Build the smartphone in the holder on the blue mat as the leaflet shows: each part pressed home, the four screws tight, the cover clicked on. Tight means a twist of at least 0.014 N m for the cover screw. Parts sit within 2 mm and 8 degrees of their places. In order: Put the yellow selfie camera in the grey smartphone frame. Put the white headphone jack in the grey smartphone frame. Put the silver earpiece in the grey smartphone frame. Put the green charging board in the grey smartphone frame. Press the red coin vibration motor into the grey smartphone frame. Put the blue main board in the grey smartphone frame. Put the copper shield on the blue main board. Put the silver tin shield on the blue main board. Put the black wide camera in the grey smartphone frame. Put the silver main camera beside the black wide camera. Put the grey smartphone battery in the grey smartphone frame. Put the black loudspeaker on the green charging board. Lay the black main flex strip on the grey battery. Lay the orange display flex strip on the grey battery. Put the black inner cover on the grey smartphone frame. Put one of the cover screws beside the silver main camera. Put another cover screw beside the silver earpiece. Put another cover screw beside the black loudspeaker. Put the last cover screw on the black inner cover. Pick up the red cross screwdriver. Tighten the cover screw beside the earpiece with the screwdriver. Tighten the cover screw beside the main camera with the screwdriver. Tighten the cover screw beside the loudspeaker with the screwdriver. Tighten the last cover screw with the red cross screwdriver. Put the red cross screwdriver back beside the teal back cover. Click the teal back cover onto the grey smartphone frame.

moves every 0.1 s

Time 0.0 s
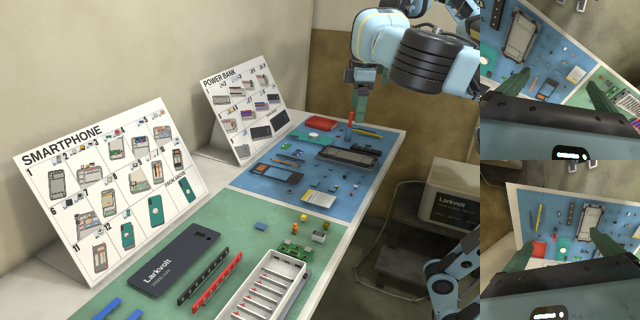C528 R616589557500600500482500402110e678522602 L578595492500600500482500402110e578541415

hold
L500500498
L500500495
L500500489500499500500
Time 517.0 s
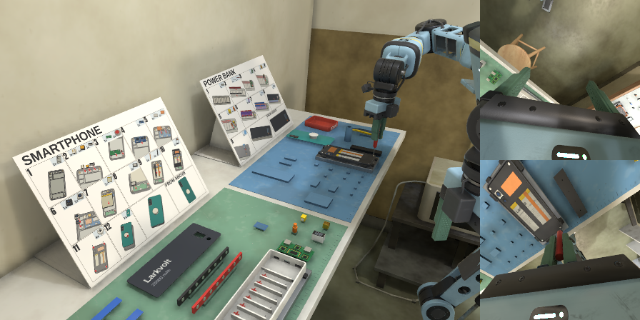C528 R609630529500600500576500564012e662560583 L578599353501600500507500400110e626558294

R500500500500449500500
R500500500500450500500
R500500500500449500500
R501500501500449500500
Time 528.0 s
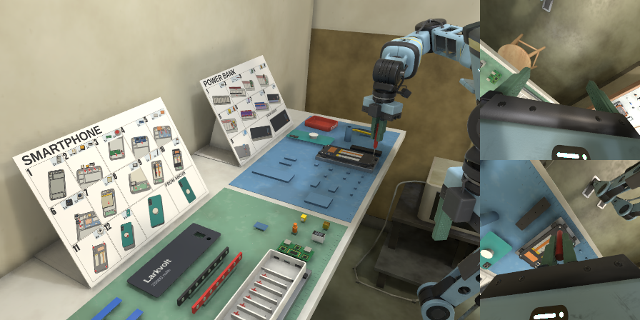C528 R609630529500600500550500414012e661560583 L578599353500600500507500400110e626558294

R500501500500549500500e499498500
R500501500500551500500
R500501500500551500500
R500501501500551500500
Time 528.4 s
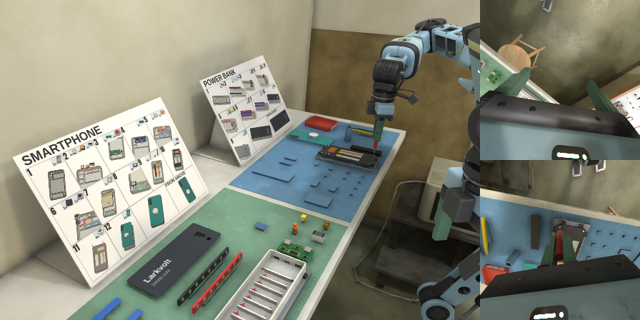C528 R609631529500600500477500403012e661560583 L578599353500600500507500400110e626559294

R500501501500550500500
R500501500500551500500
R500501500500552500500
R500501500500551500500e500498500
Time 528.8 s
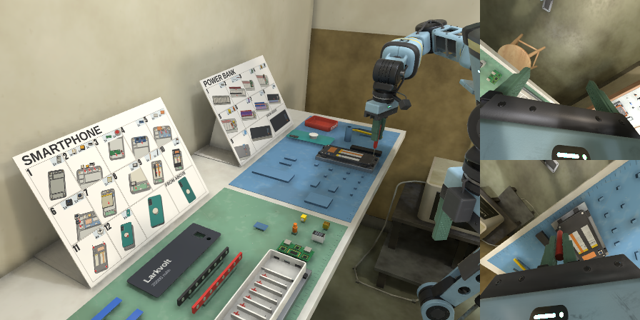C528 R609631529500600500416500446012e662560583 L578599353500600500507500400110e626559294

R500501500500550500500
R500501500500551500500
R501501500500551500500
R501501500500551500500
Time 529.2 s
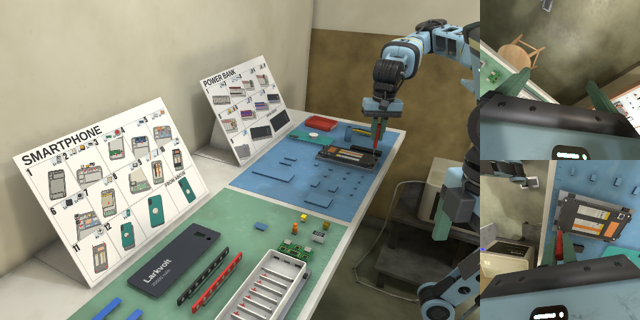C528 R609631529500600500402500518012e662560583 L578599353500600500507500400110e626558294

R501501500500551500500
R501501499500551500500
R501502499500551500500e499498500
R500502500499551500500
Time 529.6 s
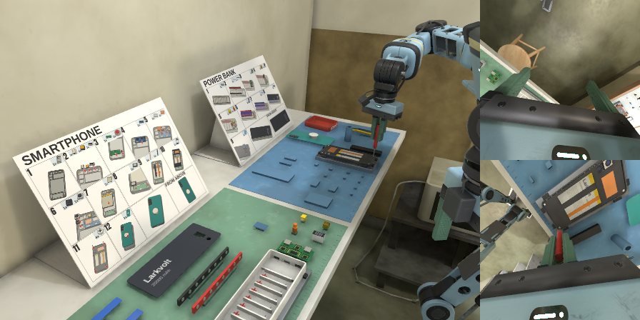C528 R609631529500600501443499582012e662560583 L578599353500600500507500400110e626558294

R500501500499551500500
R500501499500551500500
R500501499500550500500
R500501500500551500500
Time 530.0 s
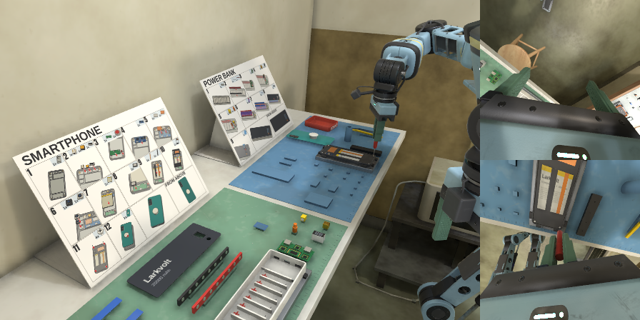C528 R609631529500600500515500599012e662561583 L578599353500600500507500400110e626558294

R500501500500551500500e499498500
R500501500500551500500
R500501500500551500500
R500501500500551500500
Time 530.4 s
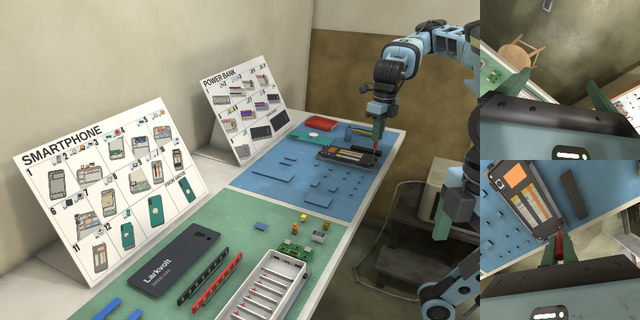C528 R609631529500600500580500560012e662560583 L578599353500600500507500400110e626558294

R500501500500550500500
R500501500500551500500
R499501500500551500500
R499501500500547500500e498498500
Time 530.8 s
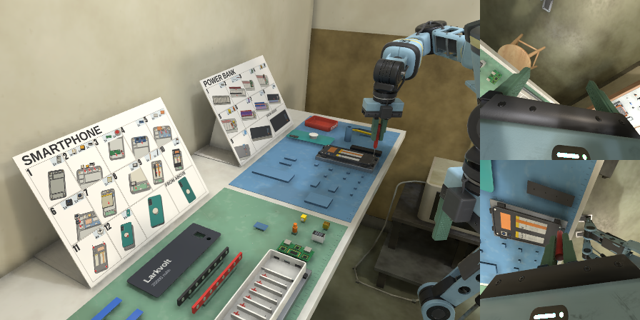C528 R609631529500600500599500488012e662561583 L578599353500600500507500400110e626558294

R500501500500530500500
hold
R500501500
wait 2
R500499500
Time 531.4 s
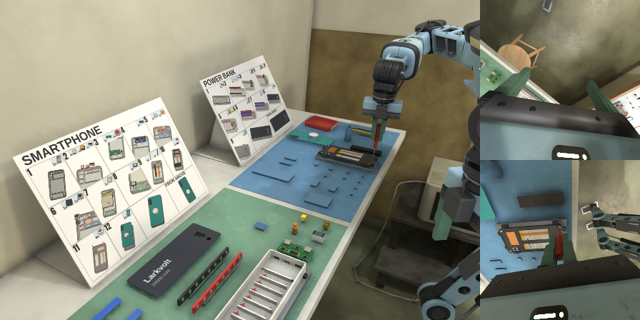C528 R609631529500600500593500462012e662561583 L578599353500600500507500400110e626558294

R500498500
R500498500
R500499500500496500500
R500499500500479500500
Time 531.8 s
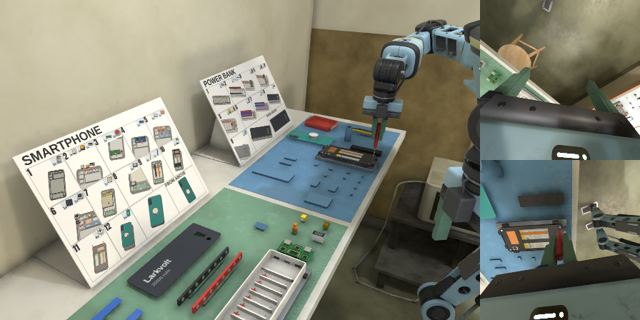C528 R609630528500600500594500465012e662560583 L578599353500600500507500400110e626558294

R500500500500460500500
R500500500500451500500
R501500500500449500500
R501500500500450500500
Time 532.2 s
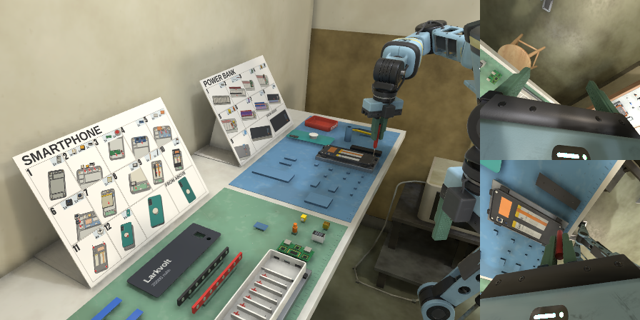C528 R609630528500600500595500530012e662561583 L578599353500600500507500400110e626558294

R500500500500449500500e499497500
R500500500500449500500
R499500500500449500500
R500501500500449500500
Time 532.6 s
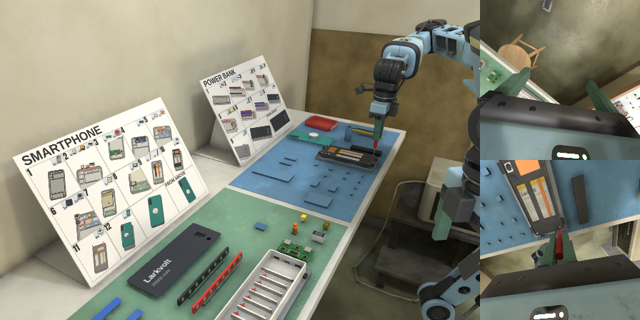C528 R609630528500600500548500588012e662560583 L578599353500600500507500400110e626558294

R500500501500449500500
R500500501500449500500
R500500500500449500500
R500500500499449500500
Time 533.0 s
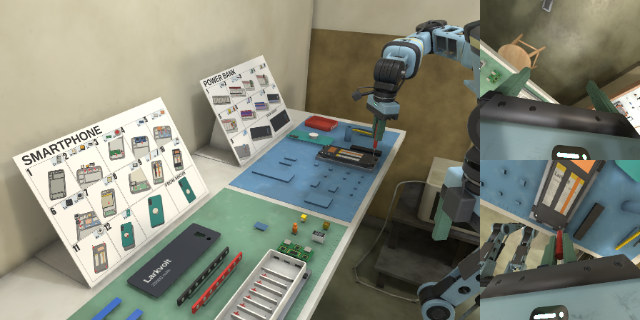C528 R609630529500600500473500596012e662561583 L578599353500600500507500400110e626558294

R500500500499449500500e500497500
R500500500500450500500
R500499500500449500500
R500500500500448500500
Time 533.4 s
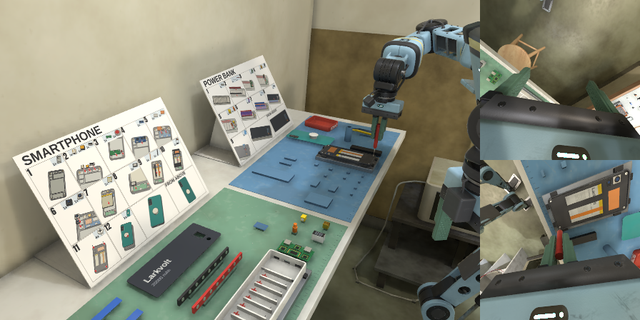C528 R609630529500600500414500551012e662560583 L578599353500600500507500400110e626558294

R499501501500449500500
R499500500500450500500
R500499500500449500500
R500500500500449500500e499497500
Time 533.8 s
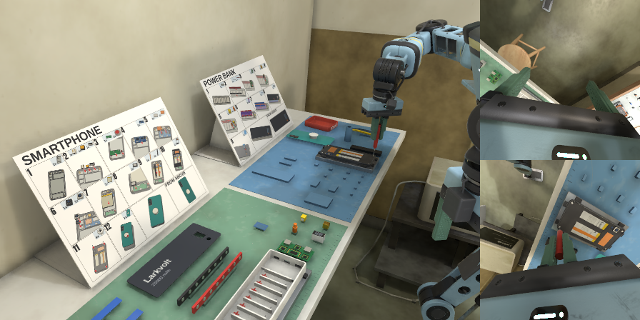C528 R609630529500600500403500476012e662560583 L578599353500600500507500400110e626558294

R500500500500450500500
R499500500500450500500
R500501499500449500500
R500500499500449500500
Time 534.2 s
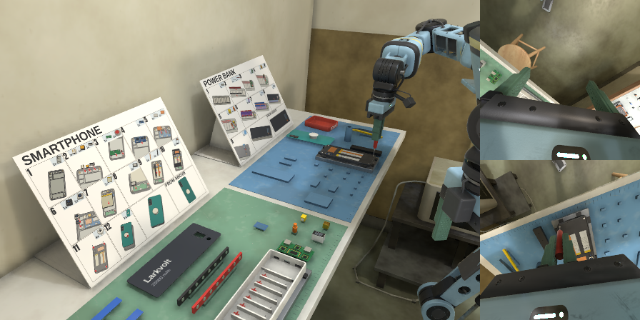C528 R609630529500600500446500416012e662560583 L578599353500600500507500400110e626558294

R500499500500449500500
R500500500500449500500e498497500
R500500500500449500500
R499499499500449500500
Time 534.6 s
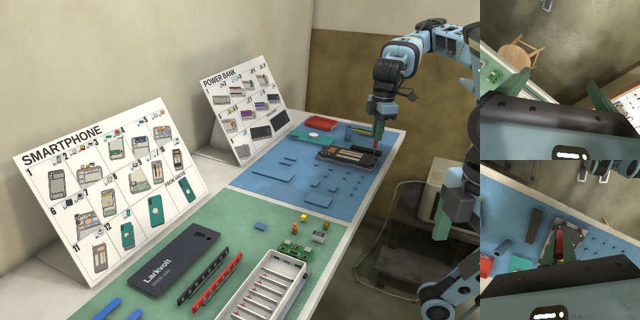C528 R609630529500600500520500402012e661559583 L578599353500600500507500400110e626558294

R500500499500452500500
R500501500500471500500
hold
hold
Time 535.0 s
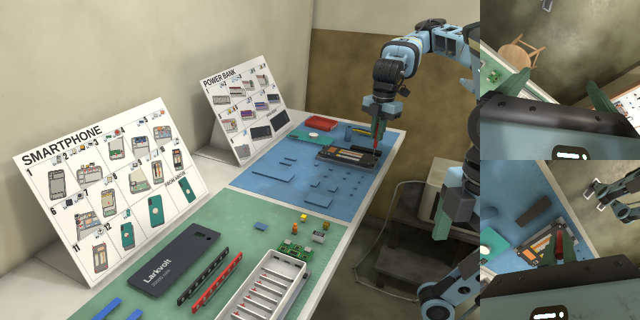C528 R609630528500600500561500421012e661560583 L578599353500600500507500400110e626558294

R500499500500500500500
hold
R500500500
R500502500
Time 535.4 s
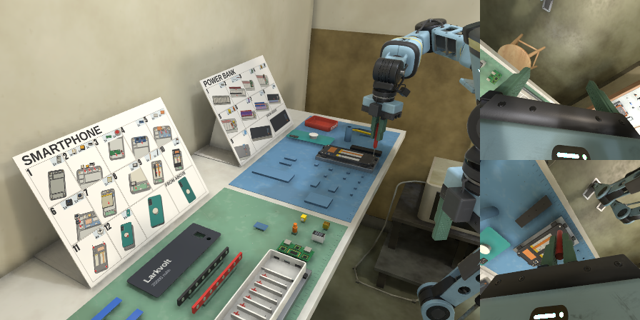C528 R609630528500600500561500421012e661559583 L578599353500600500507500400110e626558294

R500503500
R501503500
R501503500500503500500
R501504500500521500500
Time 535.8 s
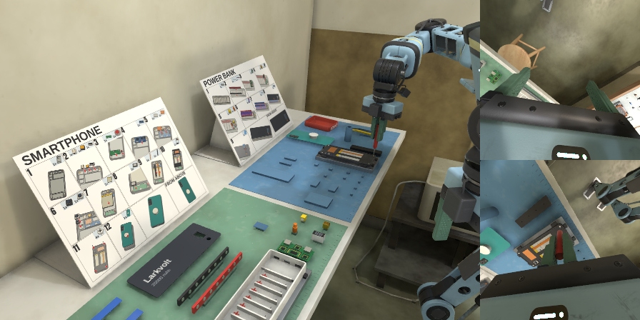C528 R609630528500600500560500420012e661560583 L578599353500600500507500400110e626558294

R500504500500541499500
R500504501500550499500e499499500
R501504501499551500500
R501504501499551500500
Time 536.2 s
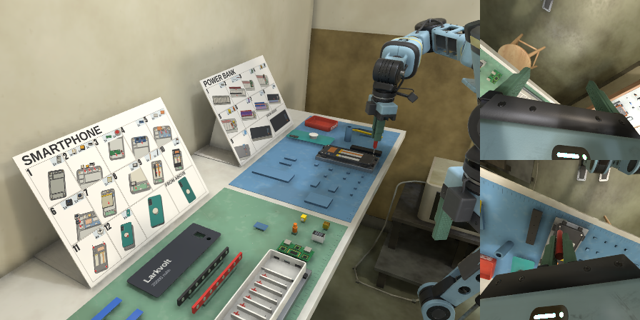C528 R609630529500600500498500400012e661559583 L578599353500600500507500400110e626557294

R501504500500552500500
R501504500500552500500
R500504500499551500500
R500504500499552500500e500499501
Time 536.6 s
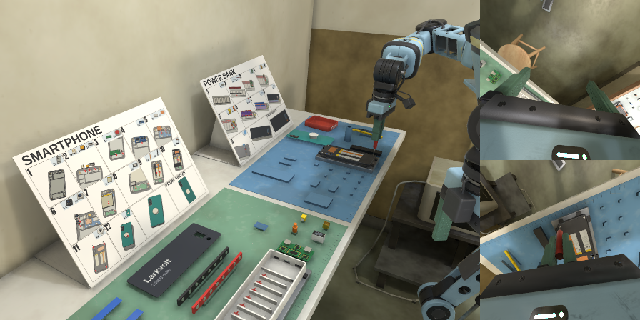C528 R609630529500600501429500430012e662560583 L578599353500600500507500400110e626557294

R501504500499552500500
R501504500499552500500
R501504500499551500500
R501504500500551499500
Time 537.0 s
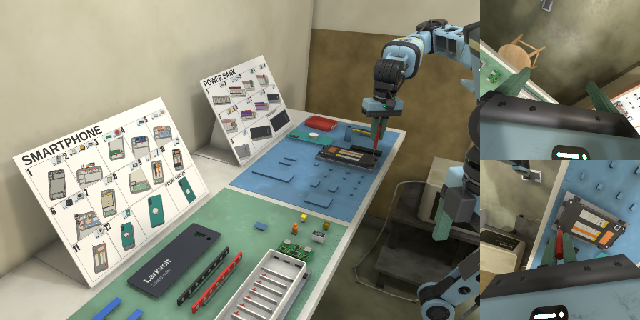C528 R609630529500600500400500499012e662560583 L578599353500600500507500400110e626558294

R501504500500552499500
R501504500499552500500e500499500
R501504500499552500500
R501504499500552500500
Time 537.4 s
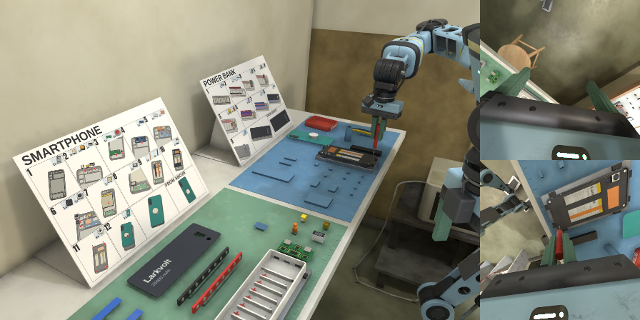C528 R609630529500600500427500569012e662560583 L578600353501600500507500400110e626559294

R501504499500552500500
R501504499500551500500
R501504500499552500500
R501504500499552499500
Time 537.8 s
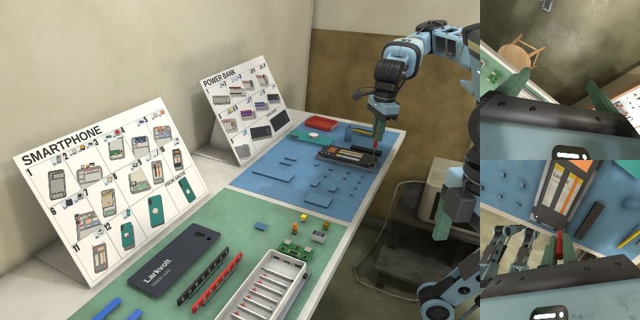C528 R609630528499600500496500600012e662561583 L578599353500600500507500400110e626559294

R501504500500552499500e498498500
R501504500500552499500
R500504500500551500500
R500504500500551500500
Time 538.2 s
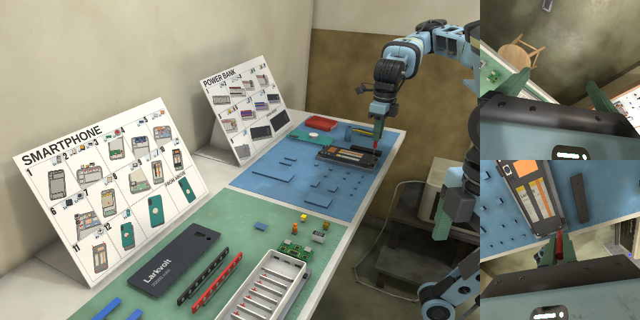C528 R609630528500600500566500575012e662560583 L578599353500600500507500400110e626558294

R500504500500551500500
R500504500500551499500
R501504500500552499500
R501504500500552500500e499498500
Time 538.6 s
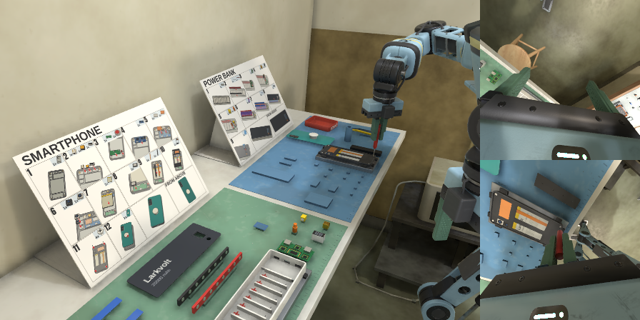C528 R609630528500600500600500508012e661561583 L578599353500600500507500400110e626558294

R501504500500548500500
R500504500499530500500
R500504500499511499500
hold
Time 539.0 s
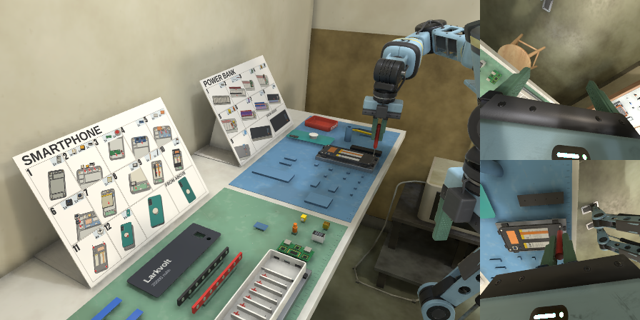C528 R609630528500600500593500462012e661560583 L578599353500600500507500400110e626558294

hold
R501501501500500500500
R501499501
R500497501
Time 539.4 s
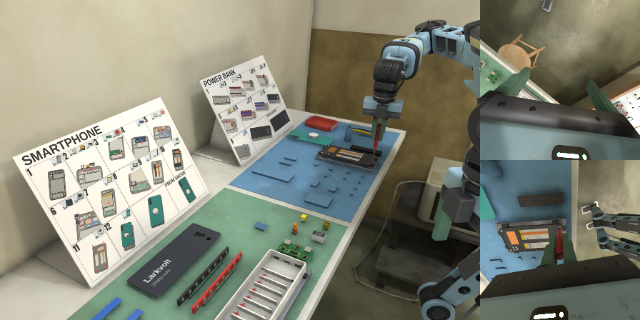C528 R609630528500600500593500462012e662561583 L578599353500600500507500400110e626558294

R499495500500498500500
R500495500500492500500
R500496500500485500500
R497498501500482500500
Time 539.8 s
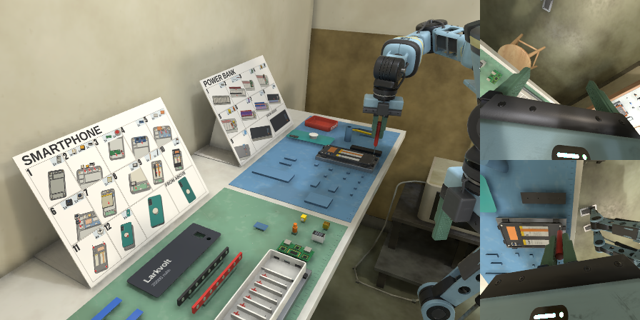C528 R609628528500600500596500474012e662560583 L578599353500600500507500400110e626558294

R494499501500481500500
R488500501500481500500
R483501502500481500500
R479501503500481500500
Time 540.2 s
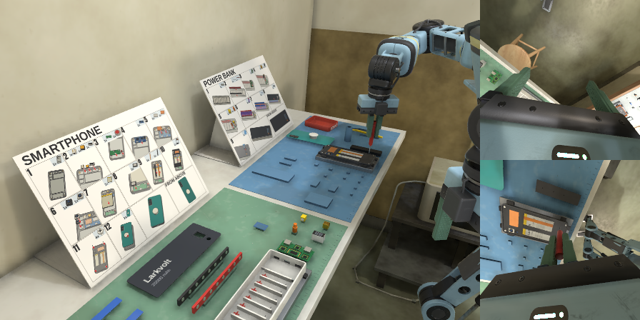C528 R604628529500600500600500502012e658560583 L578599353500600500507500400110e626558294

R475500503500481500500e481496498
R473500504500481500500
R471500505500481500500
R471500504500481501500
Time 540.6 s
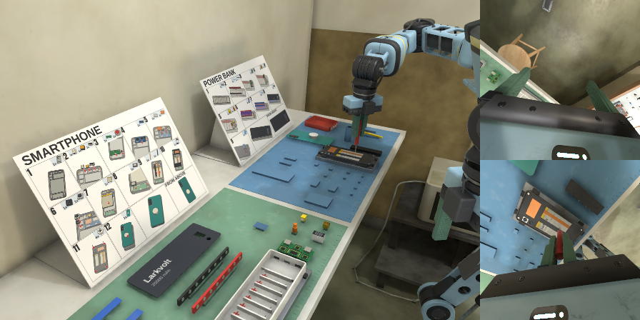C528 R593628531501600500595499531012e649559581 L578599353500600500507500400110e626557294

R470500504500481501500
R471500505500481500500e478496494
R472500505500481500500
R474499504500481501500
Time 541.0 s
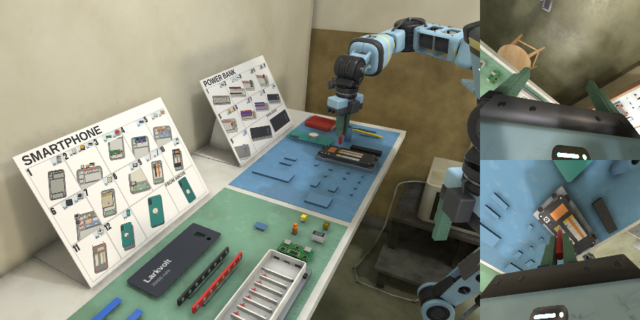C528 R580628533501600500582500557012e640558579 L578599353501600500507500400110e626558294

R475498504500481501500
R478499504500481500500
R482500504500481500500
R487501502500481500500
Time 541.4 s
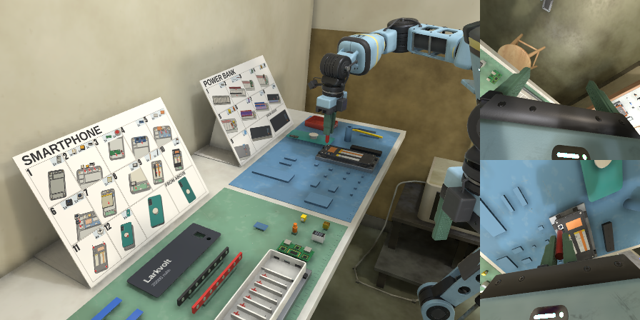C528 R571628535501600500562500578012e634558576 L578599353500600500507500400110e626558294

R492502501500482501500
R496503500500481501500
R499503501500479500500e498497499
R500502501500469500500
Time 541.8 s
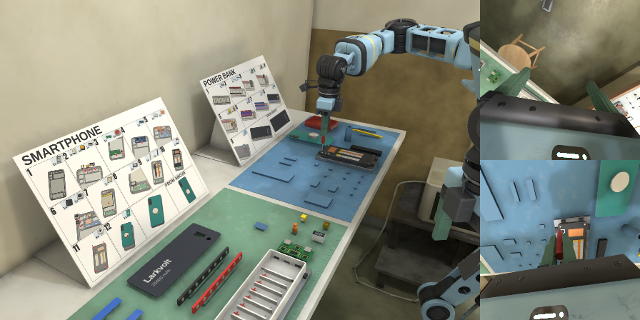C528 R568629535500600500536500593012e632558576 L578599353500600500507500400110e626558294

R501500500500458500500
R501500500500452500500
R500500500500450500500
R500501501500450500500e500498500
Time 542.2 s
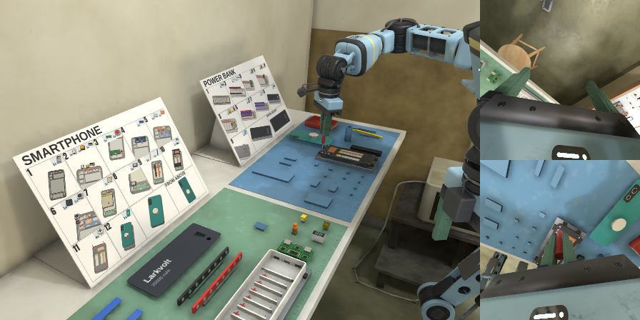C528 R569629535500600500469500595012e632558576 L578599353500600500507500400110e626558294

R500500500500451500500
R500499500500451500500
R500500500500451500500
R500500500500451500500e500498500
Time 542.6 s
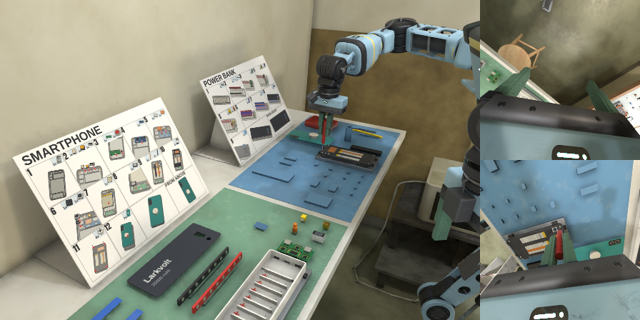C528 R568629535500600500413500549012e632558576 L578599353500600500507500400110e626558294

R500500500500451500500
R500500500500450500500
R500500500500450500500
R500500500500451500500e499498500
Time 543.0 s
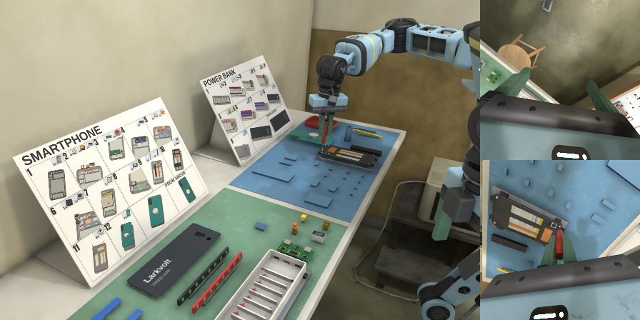C528 R568629535500600500403500477012e632558576 L578599353500600500507500400110e626558294

R500500500500451500500
R499500500500450500500
R500499500500450499500
R500501500500451499500e499497499
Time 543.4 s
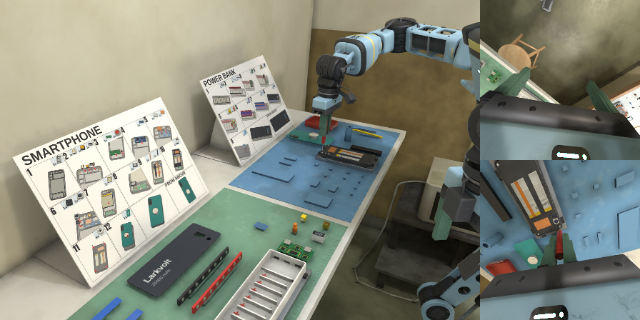C528 R568629535500600500444500417012e632558576 L578599353500600500507500400110e626559294

R500500499500451500500
R500500500500450500500
R501501500500454500500
R499499500500471500500
